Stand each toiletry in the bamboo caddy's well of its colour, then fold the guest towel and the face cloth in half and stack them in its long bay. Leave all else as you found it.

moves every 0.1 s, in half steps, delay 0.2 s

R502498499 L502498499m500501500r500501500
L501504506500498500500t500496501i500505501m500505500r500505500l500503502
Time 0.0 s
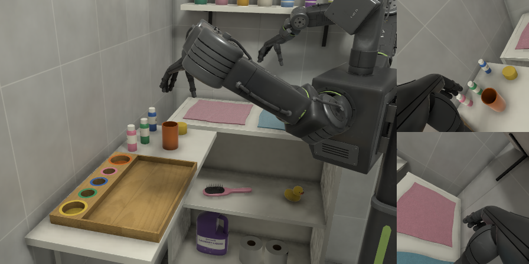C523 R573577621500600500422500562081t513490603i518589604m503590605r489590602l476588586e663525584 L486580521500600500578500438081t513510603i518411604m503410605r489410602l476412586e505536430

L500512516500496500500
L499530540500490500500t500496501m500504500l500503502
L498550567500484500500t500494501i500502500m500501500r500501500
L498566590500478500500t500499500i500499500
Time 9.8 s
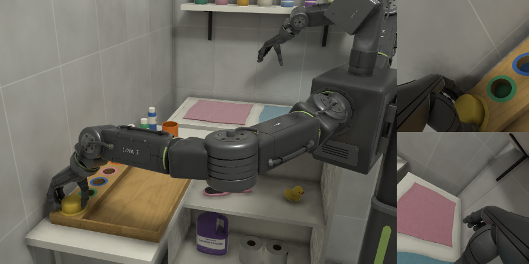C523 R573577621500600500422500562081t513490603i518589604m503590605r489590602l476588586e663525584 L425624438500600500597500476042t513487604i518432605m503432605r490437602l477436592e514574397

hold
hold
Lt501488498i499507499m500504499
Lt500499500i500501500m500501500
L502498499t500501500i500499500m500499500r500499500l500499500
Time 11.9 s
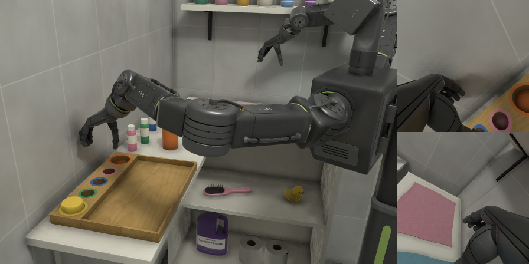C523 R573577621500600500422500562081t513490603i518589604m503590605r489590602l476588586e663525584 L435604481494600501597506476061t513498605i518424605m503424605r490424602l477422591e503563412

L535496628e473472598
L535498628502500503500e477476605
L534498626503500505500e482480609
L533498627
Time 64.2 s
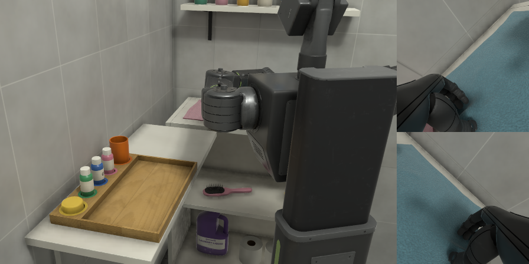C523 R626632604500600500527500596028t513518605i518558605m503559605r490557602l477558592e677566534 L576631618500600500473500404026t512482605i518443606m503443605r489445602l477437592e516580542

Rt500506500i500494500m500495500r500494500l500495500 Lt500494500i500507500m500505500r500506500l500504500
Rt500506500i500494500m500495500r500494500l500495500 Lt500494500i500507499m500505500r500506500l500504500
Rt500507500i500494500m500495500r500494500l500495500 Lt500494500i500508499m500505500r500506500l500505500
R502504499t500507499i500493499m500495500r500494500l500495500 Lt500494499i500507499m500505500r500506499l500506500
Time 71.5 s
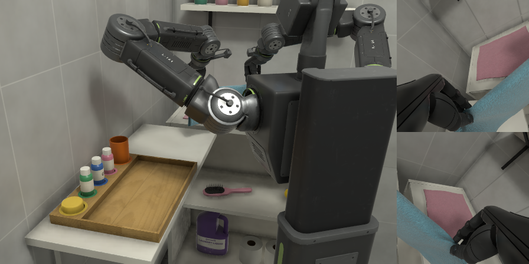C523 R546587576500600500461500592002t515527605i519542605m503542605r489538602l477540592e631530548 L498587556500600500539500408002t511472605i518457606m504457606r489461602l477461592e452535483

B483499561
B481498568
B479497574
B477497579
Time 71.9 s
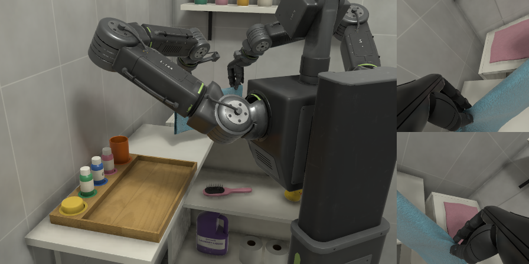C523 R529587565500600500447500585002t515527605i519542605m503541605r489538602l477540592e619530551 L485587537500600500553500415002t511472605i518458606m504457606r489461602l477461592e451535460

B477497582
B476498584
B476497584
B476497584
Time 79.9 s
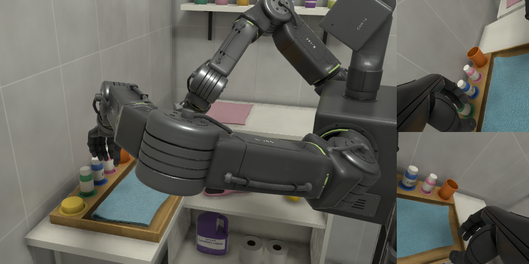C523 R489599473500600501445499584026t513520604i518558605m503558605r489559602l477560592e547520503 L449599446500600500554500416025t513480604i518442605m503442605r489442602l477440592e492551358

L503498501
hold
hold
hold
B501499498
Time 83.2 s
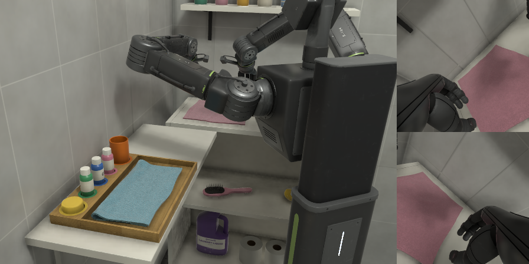C523 R544599596501600500528500596026t513520604i518558605m503558605r489559602l477560592e604520573 L497599609500600500472500404025t513480604i518442605m503442605r489442602l477440592e461551518

hold
hold
hold
hold
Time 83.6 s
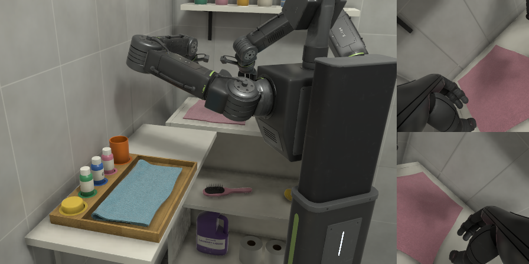C523 R544599596500600500528500596026t513520604i518558605m503558605r489559602l477560592e604520573 L498599609500600500472500404025t513480604i518442605m503442605r489442602l477440592e461551518

R504506507t500495500i500506500m500506500r500506500l500506500 L504506507t500506500i500494500m500494500r500494500l500494500
R505516520t500493500i500507500m500508500r500508500l500508500 L505516520t500508500i500493500m500493500r500492500l500493500
R509534541i500506500r500506500 L509532541
R509550562 L510548564t500503500
R513562579 L513564579
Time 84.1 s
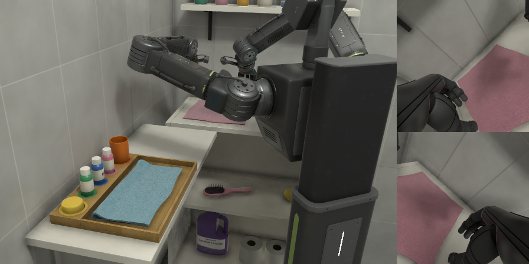C523 R544601598500600500528500596036t513515604i518564605m503564605r489565602l477567592e604521573 L498601611500600500472500404036t513485604i518436605m503436605r489435602l477434592e461552519

R513570588 L513572588
R514576589501498502500 L513578588
R513578583e504576553 L515580582501498502500e555548579
R512580565e505580551 L512580565e549548566
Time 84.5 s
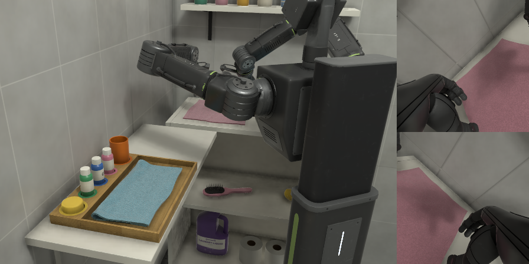C523 R545612612501600500528500596040t513513604i518565605m503566605r489566602l477568592e604528580 L499612624500600499472499404040t513487604i518435605m503435605r489434602l477433592e466557531

R509578546e506582548 L510576548e541548548
R507564526e502566534 L506564525e525542529
R503548510e496546521 L503550510e513532518
R501532502 L501534502e508522509
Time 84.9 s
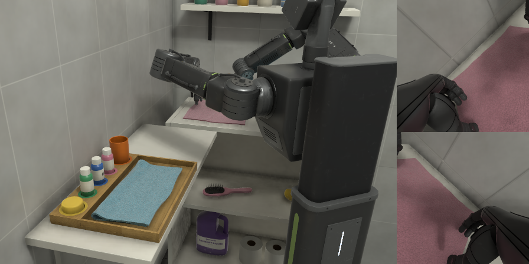C523 R547626623500600499527500596040t513513604i518565605m503566605r489566602l477568592e604540588 L501625636500600499473499404040t513487604i518435605m503435605r489434602l477433592e474565542

R501522497 L501522497
L501512497
R502506499
hold
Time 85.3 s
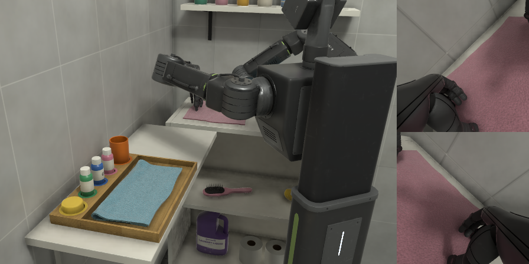C523 R546631624500600500527500596040t513513604i518565605m503566605r489566602l477568592e604546591 L501631637500600500473500404040t513487604i518435605m503435605r489434602l477433592e476569544

R502502499
hold
Rt500503500i500497500m500498500r500497500l500499500 Lt500497500i500502500m500503500r500503500l500503500
R502502499t500506500i500495500m500495500r500495500l500497500 L502504499t500494500i500505500m500505500r500505500l500505500
R502504499i500495500r500495500 Lm500505500r500505500l500505500
Rt500505500i500495500m500496500r500495500l500497500 Lt500495500i500504500m500505500r500505500l500505500
Rt500504500i500495500m500496500r500495500l500497500 L502504496t500496500i500504500m500505500r500505500l500505500
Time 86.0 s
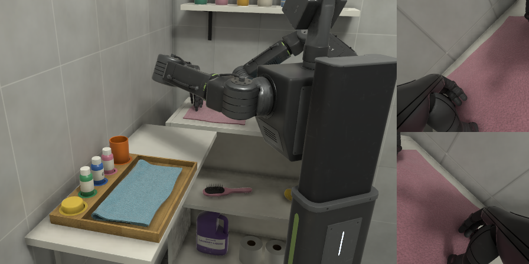C523 R547632624500600500527500596036t513515604i518563605m503564605r489563602l477567592e604547591 L501631637500600500473500404036t513485604i518436605m503437605r489436602l476435592e476569544

Rt500504500i500495500m500496500r500495500l500497500 Lt500496500i500504500m500505500r500505500l500505500
Rt500504500i500494500m500496501r500495500l500496500 L501506497t500496500i500504500m500505500r500505500l501505500
Rt500505500i500494500m500496501r500495500 Lt500495500i500504500m500505500r500505500l501505500
R502506499t500505500i500494500m500495500r500495500l500496500 Lt500495500i500504500m500505500r500505500l500505500
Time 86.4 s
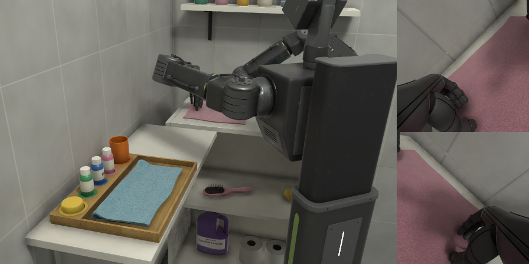C523 R547632624500600501527500596027t513519605i518558606m503559605r489557602l477563592e604547591 L501631637500600500473500404026t512481605i518441605m503442605r489442602l476442592e476569544

Rt500505500i500493500m500495500r500495500l500496500 Lt500495500i500504500m500505500r500505500l500505500
Rt500505500i500493500m500495500r500495500l500496500 Lt500494500i500504500m500505500r500505500l500505500
R502504499t500506499i500493499m500495500r500495500l500495500 Lt500494500i500504500m500505500r500505500l500505500
Rt500506500i500491499m500495500r500494500l500495500 L502506499t500493499i500504500m500505500r500505500l500505500
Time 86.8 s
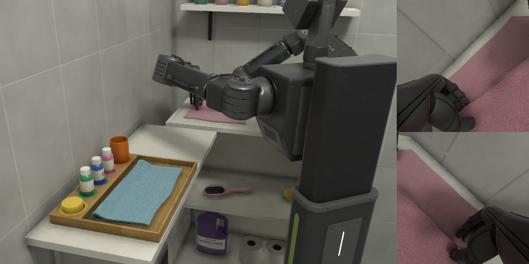C523 R547632624500600501527499596018t513523605i518552606m503554605r489551602l477558592e604547591 L501631637500600500473500404018t512477605i518446605m503448605r489449602l477448592e476569544

Rt500506500i500492499m500494500r500494500l500494500 Lt500493499i500504500m500505500r500505500l500505500
Rt500505500i500493499m500495500r500494500l500494500 Lt500493499i500504500m500505500r500505500l500505500
Rt500508499i500493498m500494500r500494500l500494500 Lt500495500i500504500m500505500r500506500l500505500
Rt500503499m500494500l500494500 Lt500495500i500504500m500505500r500506500l500504500
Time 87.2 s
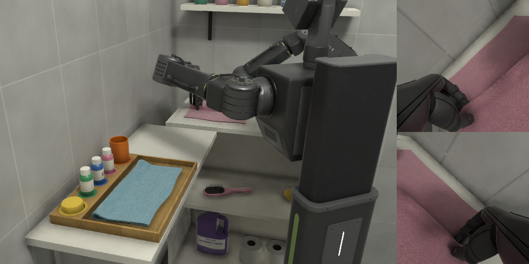C523 R547631624500600501527499596008t513527605i518545606m503548605r489544603l477552592e604547591 L501631637500600500473500404006t512471605i518451605m503454605r489455602l477454592e476569545

Rm500493499l500494500 Lt500499500i500505500
Rt500509497i499495498m500497498l500493499 L501506497i500506499m500501499
Rt500515496i499493498m500498498 Li500507499
Rt501520494i498491496m501497497 Li500506498
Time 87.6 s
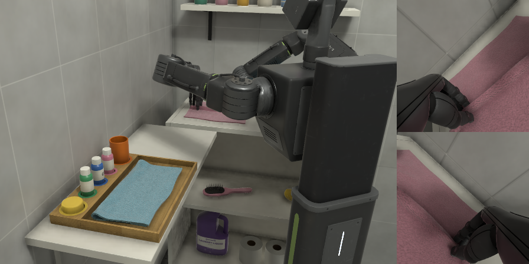C523 R547631624500600501527500596005t513526606i518542606m503544606r489538603l476545592e604547591 L501631637500600500473500404003t512471606i518454606m503457606r489461603l476459592e476569545

Lt501493498i500503499m500502499
R502504499 L501504497t501487496i499505498m501504499
Rm500497499 Lt502482494i499507497m501505498
L501506497t502482494i499508497
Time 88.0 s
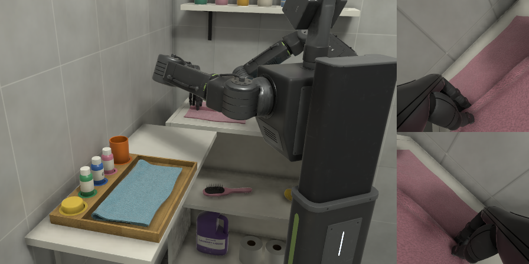C523 R546631624500600500527500596002t512528605i517542605m503543605r489538603l476540591e604547591 L501631637500600500473500404003t512472606i518457606m503456605r489462603l476460592e476569545

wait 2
R503492498 L502492499
R503474498 L502474499
R502440499 L502442499
R502408499 L502408496
R502382496e527444479 L501382495
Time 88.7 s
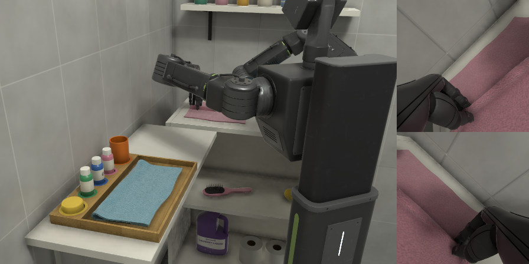C523 R547630624500600500527500596002t512528605i516542605m503543605r489538603l476540591e604546591 L501630637500600500473500404001t513470605i518456606m504457605r489462603l476460592e476569544

R504372495e527442475 L501370495e505446492
R504372495e524440469 L502370496e510444494
R505376492e516434460 L505376492e510446494
R508400486e512442462 L507400484e505456490
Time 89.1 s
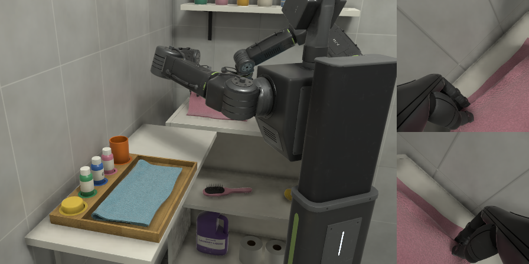C523 R547616624500600500527500596002t512528605i516542605m503543605r489538603l476540591e609537588 L501616637500600500473500404001t513470605i518456606m504457605r489462603l476460592e475561542

R511424479500496500500e516456469 L510424473500496500500
R515452482500484500500e528474485 L509450457500484500500
R517468490500472500500 L509466445500472500500
R520478495500464500500 L509478434500464500500
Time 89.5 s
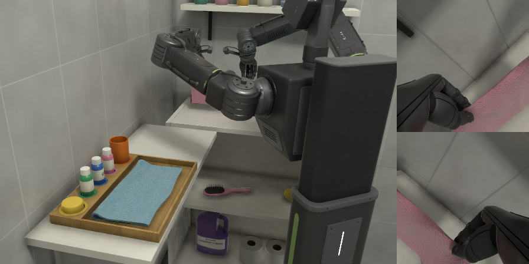C523 R548595622500600500527500596002t512528605i516542605m503543605r489538603l476540591e612526581 L502595634500600500474500404001t513470605i518456606m504457605r489462603l476460592e475552540

R522486494500462500500 L513486429500462500500
R521490488499460498500 L516492422500462500500
R520494483500460500500 L520496418499460498500t502483494e488460453
R518498480500458500500 L523498411497458499500e494458455
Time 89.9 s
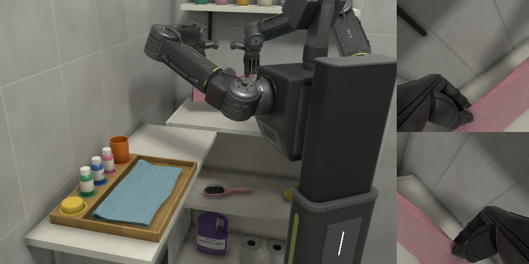C523 R550590621500600500508500600002t512528605i516542605m503543605r489538603l476540591e621524581 L503590624500600501492501400001t512470605i518456606m504457605r489462603l476460592e471545531

R520500479498458501500e560518510 L527498409497456499500e499460459
R517500478498456501500 L529498405498456501500e502464464
R515500479500458500500 L530498410498458501500e506466471
R510498482500464500500 L527500425498464501500
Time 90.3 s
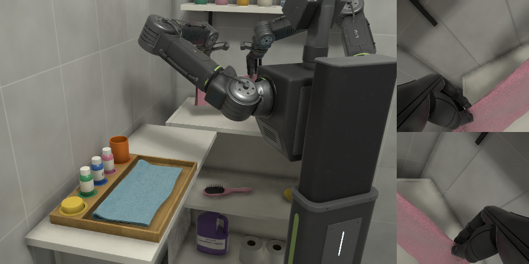C523 R553589618500600500484500599002t513528605i516542605m503542605r489538603l476540591e630525582 L507590610500600501516501401001t512470605i518456606m504457606r489462603l476460592e470538523

R507498484500474500500 L520500444497474499500
L513500467497484499500
Ri500490496
R502500499500498500500
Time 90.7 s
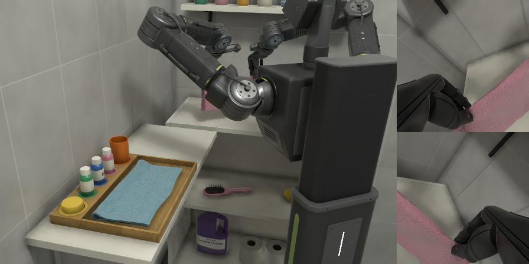C523 R555589615500600500462500593001t513528605i516542605m503542605r489538603l476540591e638527583 L511589597500600501537501407001t511470605i518456606m504457606r489462603l476460592e470533518

hold
hold
hold
hold
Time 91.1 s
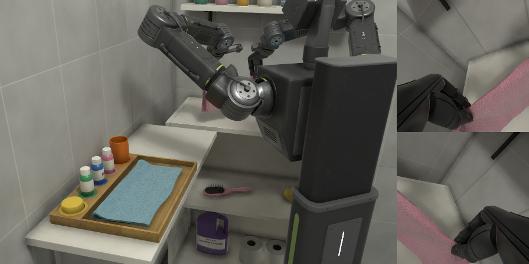C523 R555590614500600500460500592001t513528605i516542605m503542605r489538603l476540591e639528583 L512590595500600500540500409001t511470605i518456606m504457606r489462603l476460592e471532518

B499501503
B495503511
B490505522
B485508533
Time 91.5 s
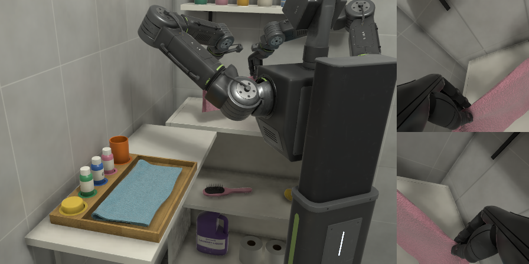C523 R555590614500600500459500591001t513528605i516542605m503542605r489538603l476540591e639528583 L512590595500600500541500409001t511470605i518456606m504457606r489462603l476460592e471532518

R499496491 B481511543
B477513552
B473514560
B470516568
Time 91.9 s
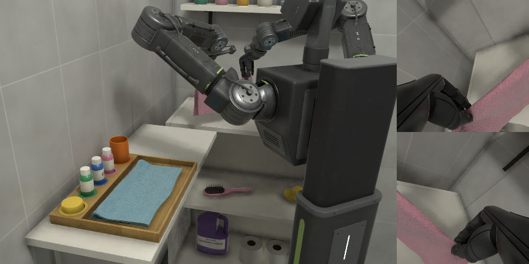C523 R544589605500600500452500588001t513528605i516542605m503542605r489538603l476540591e629528581 L502589582500600500548500413001t511470605i518456606m504456606r489462603l476460592e467532501

B467517574
B464518578
B463519581
B462519583
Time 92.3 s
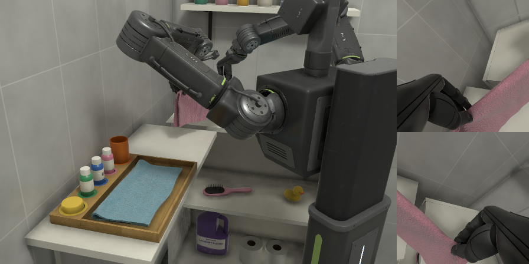C523 R520590582500600500436500577001t513528605i516542605m503542605r489538603l476540591e609528574 L484590551500600500564500423001t511470605i518456606m504456606r489462603l476460592e466532465

Rt501518494 B462519584
B462519583
B464518580
B466517576
